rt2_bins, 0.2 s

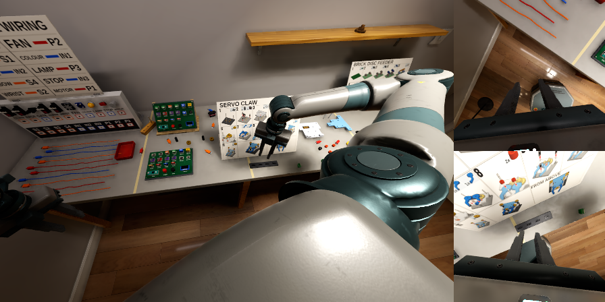R 354 -408 116, 0 1 -100, -85 -53 -1, 28. L 504 354 127, 0 0 -100, 27 -96 0, 50. Base. Head -33 54. Camera 116 -41 696, 49 -32 -81, -55 -84 0

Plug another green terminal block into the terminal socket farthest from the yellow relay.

0 104 91 123 127 129 148 198 128 128 128 128 128 128 156 128 128 128 128 128
